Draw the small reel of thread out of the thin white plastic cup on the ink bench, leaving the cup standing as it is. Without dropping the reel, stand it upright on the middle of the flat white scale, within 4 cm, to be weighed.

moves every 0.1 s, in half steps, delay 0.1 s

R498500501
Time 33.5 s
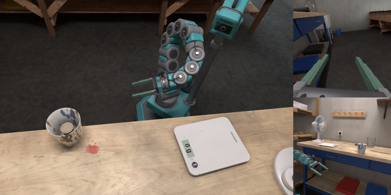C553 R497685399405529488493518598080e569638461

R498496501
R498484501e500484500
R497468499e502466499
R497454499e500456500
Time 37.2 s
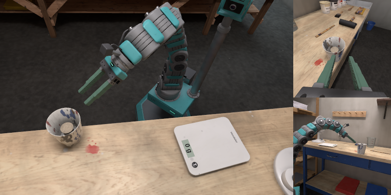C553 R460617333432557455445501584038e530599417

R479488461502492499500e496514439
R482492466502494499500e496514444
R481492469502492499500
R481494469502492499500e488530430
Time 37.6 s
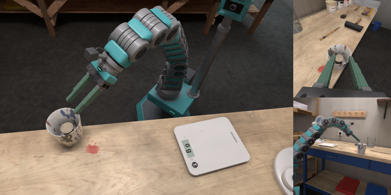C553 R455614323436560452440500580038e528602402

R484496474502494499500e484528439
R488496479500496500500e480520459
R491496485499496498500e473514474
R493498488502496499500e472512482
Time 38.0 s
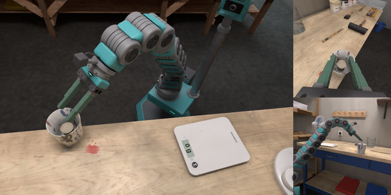C553 R452614317439561450436500577038e525608389

R494500494e485506490
Re497502499
hold
R500498504
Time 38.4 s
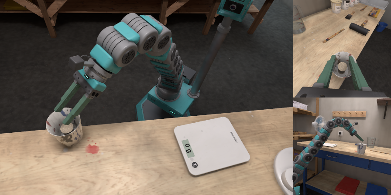C553 R451614315440562449435500576038e522609387

hold
hold
R500498504
hold
R500496504
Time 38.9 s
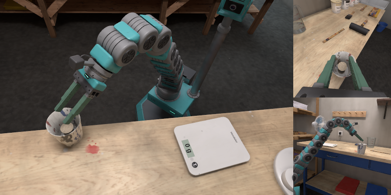C553 R451614315441562449435500576038e522609387

hold
hold
R493510504501498497500e487502506
R488522503503496493500e475502508
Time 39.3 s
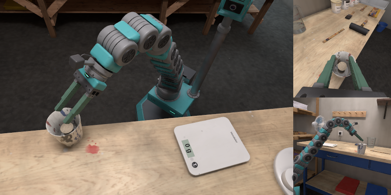C553 R451614316441562449435500576038e522609387

R485534502506496491500e468508501
R488540500506496491500e466512495
R492540498508496490500e468522486
R492538498508498490500e468526478
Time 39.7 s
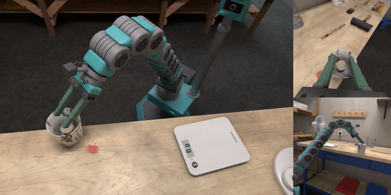C553 R448621315445567450433500574038e516610388

R492534495506500491500e470530474
R493530497505500492500e464540468
R497520499503500493500e467542473
R498518501502500496500e474532481
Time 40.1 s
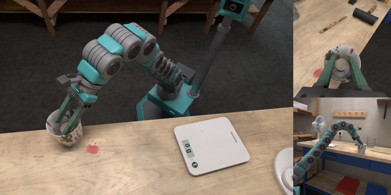C553 R447628314450573454432500574038e510616383

R498512504e493502497
R500506504501500497500e512484512
R505502504e507488508
R500502504502500499500e495504499
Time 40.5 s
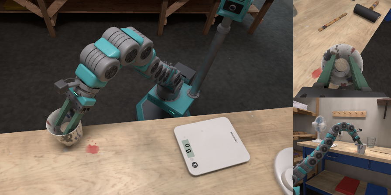C553 R446632314452575455432501574038e508618382

Re491508494
Re496504498
Re500502500
R499498503498500501496e500502500
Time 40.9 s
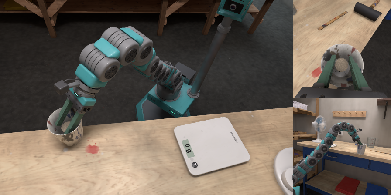C553 R447632314452576456432500574038e507618382

Re499502498
hold
hold
hold
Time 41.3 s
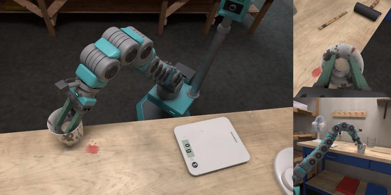C553 R447632314452575455432500574037e507618382

R501496502500500500496
hold
R499498503500500500496
R498498504
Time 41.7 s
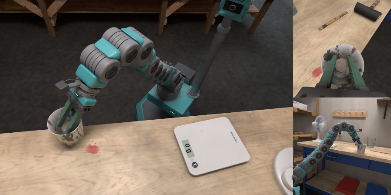C553 R447632314452575455432500574032e507619382

hold
hold
hold
R500488504498500501500e509486515
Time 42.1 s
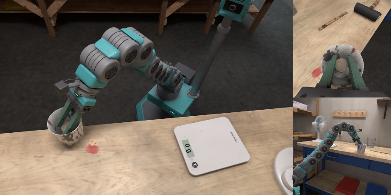C553 R446632314452575455432500574031e507619381

R503476505496500505500e521468527
R505454509490500511500e532460537
R505438509486500516500e536460539
R505410509482500520500e534464538
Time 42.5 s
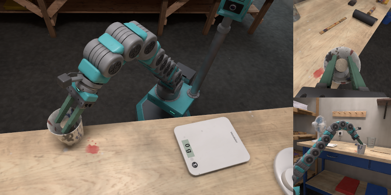C553 R447627314449572453432500574031e511613386

R504396502479498522500e533470531
R521402499480496521500e538470528
R546420498484496517500e545472524
R576460498496494505500e550478517
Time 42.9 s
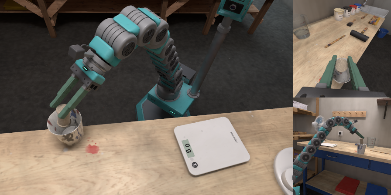C553 R451605315439554442431500573031e519606393

R603494496506490494500e553480510
R611510498509488492500e558476519
R610518496509484492500e557478524
R610520496509482492500e558480526
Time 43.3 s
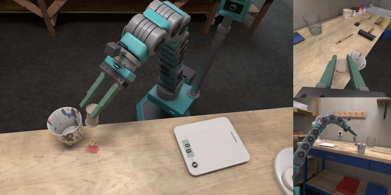C553 R473604314444557440426499567031e532601398

R612520495508480493500
R614522494509480495500
R611522498509482495500
R610524496509480495500
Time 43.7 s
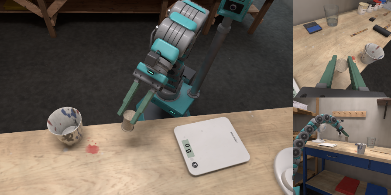C553 R498609312456563436417498556031e545596405

R610520496507480496500
R611520498509480495500
R610522496509480495500
R610522496507480496500
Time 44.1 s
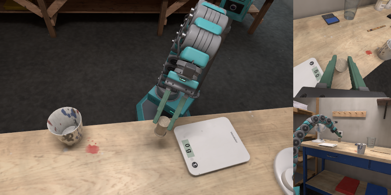C553 R522614311467568434410498543031e555595409

R610520496507482496500
R611520498509482495500
R608520497506480494500
R598518496506482494500
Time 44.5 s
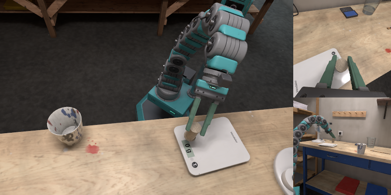C553 R547620310479572434404498529031e564596410

R583514499505484497500
R560510499503488498500
R536506502503494498500
R515502502
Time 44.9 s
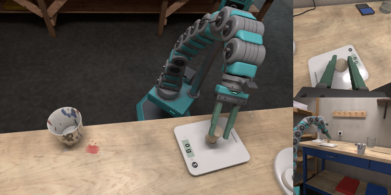C553 R564623309487575435402500519031e570596410

hold
hold
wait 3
R496498500
hold
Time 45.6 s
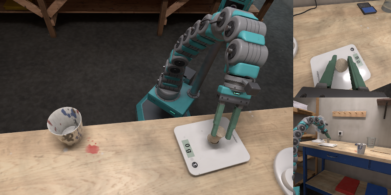C553 R565623309487575436402500519031e571597409

hold
hold
R501502502
R501508502
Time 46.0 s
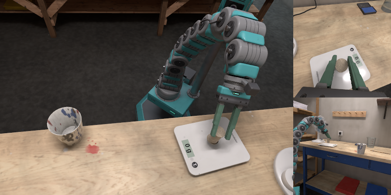C553 R564623309487575436402500519031e570597409

R503512501499498498500
R503516501
R503518501
R503514501
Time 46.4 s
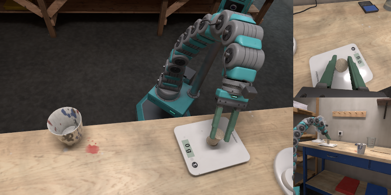C553 R565627309488575435402500518031e571597410

R504508502
R501506502
R501502502
hold
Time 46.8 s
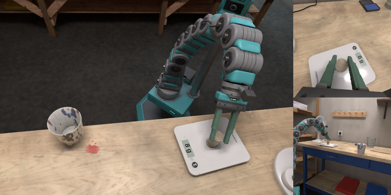C553 R566629308488575435402500518031e572597411

hold
hold
R498500501500500500519
hold
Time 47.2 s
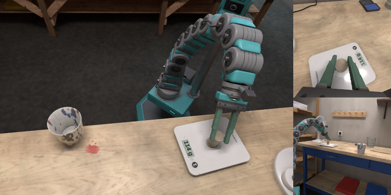C553 R566629308488575435402500518031e572597411

hold
hold
hold
hold
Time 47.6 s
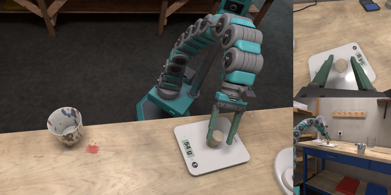C553 R566629308488575435402500518050e572598411

R500492507500500500530
R501484513
R502470527502500499500
R506454541504498500500
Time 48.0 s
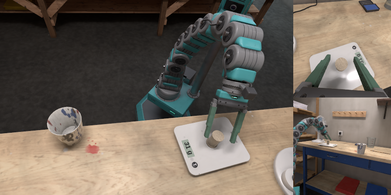C553 R566627310488576436402500518073e572597411

R508442549506498499500
R509444553506500499500
R508450544506500499500
R505464532
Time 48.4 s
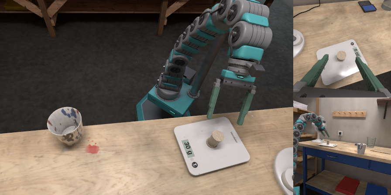C553 R568615321489578438402500518080e570594414

R500482516
hold
hold
hold
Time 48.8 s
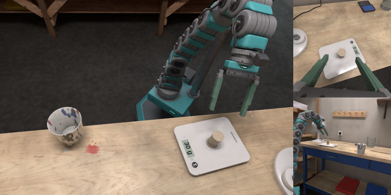C553 R568612324490579439402500518080e569593413

hold
hold
hold
hold
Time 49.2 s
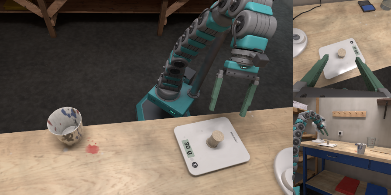C553 R568612324490579439402500518080e569593413

hold
hold
hold
hold
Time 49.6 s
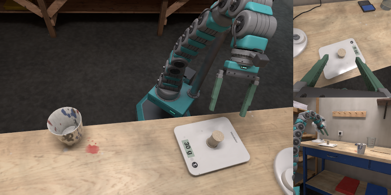C553 R568612324490579439402500518080e569593413

done
